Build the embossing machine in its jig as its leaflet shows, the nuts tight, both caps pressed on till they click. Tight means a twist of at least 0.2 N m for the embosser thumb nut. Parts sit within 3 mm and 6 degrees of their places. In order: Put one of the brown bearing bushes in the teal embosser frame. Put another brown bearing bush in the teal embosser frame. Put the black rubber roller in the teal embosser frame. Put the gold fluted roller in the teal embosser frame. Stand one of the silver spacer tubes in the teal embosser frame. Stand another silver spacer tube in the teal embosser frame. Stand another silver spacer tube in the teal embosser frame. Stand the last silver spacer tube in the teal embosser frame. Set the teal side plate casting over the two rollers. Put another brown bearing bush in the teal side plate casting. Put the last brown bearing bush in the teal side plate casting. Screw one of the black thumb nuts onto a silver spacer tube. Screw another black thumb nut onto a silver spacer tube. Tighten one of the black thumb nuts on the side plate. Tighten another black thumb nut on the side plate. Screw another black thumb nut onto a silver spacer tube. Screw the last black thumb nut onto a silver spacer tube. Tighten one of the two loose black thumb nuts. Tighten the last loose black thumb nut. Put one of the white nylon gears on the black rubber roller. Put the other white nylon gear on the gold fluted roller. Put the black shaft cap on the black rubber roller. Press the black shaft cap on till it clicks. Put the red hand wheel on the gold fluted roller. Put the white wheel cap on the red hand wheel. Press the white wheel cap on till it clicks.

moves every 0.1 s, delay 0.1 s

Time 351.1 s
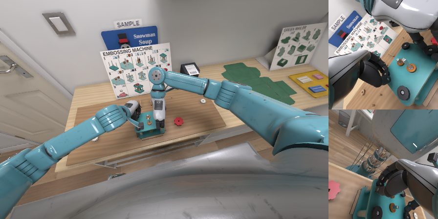C558 R495619309499600495476495403019t515530624i523564625m507564625e565574310 L464620318501600505478505402017t516469624i524437625m506436624e394580254

R501500499499554500500t503523492i499490497m499490496 L500500500500554499500i499509497
R500500499499551501500t503523492i499489497m500490496 L500500500500551499500t500480493
R500500499500548501500t503522492 L500499501500547499500t500481493e495470521
R500500499500546501500t503520493i498491497m500491497 L500499501499546499500
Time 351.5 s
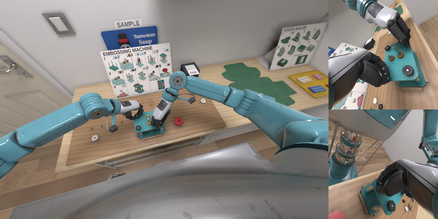C558 R495619309496600498417496445017t515531624i524563625m506563624e584578302 L463620318504600503418504443016t516468624i524438625m505436624e386566259

R500500499500547501500t503519494i498492498m500492497 L500500502499547499500
R500500499500550500500t503517495i498493498m500493498 L501499501500550499500t500482494i498507498m501507498
R500500499500553500500t503516495 L502499501500554499500
R500500499500556500500t503514496i499494498m500494498 L502500501500557500500
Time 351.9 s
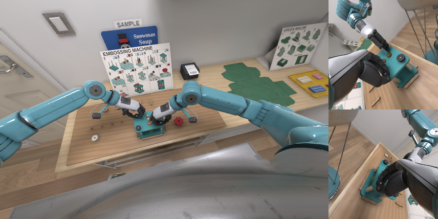C558 R495619309496600501401496510017t515531624i524563625m506564625e591583292 L463620318505600499400505507017t516469624i524437625m506436624e396564271

R500500500500558501500t503513496 L502500501500559500500t499483494m500507497
R500500500500559501500t502512497m500495498 L503500500500559500500t499484495e555484538
R499500500501559500500i499495499 L503499499499559501500i499507498m500506497
R499500500501559499500t502512497 L503499499500559501500m500505498
